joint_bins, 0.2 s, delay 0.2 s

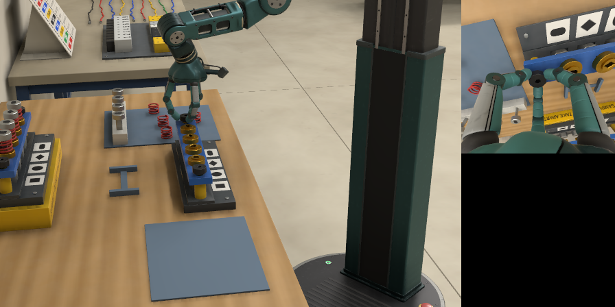R joints 26 44 39 -21 -109 -41, 508 -235 945, 12 2 -99, 97 22 12, 25, tips 0 -21 152, 17 10 151, -19 11 152. Torso joints 832. Base. Camera 1711 1140 1627, -65 -65 -40, -71 71 -1

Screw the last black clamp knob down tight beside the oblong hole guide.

134 128 129 172 127 209 17 128 128 128 128 128 128 128 128 128 128 128 128 128
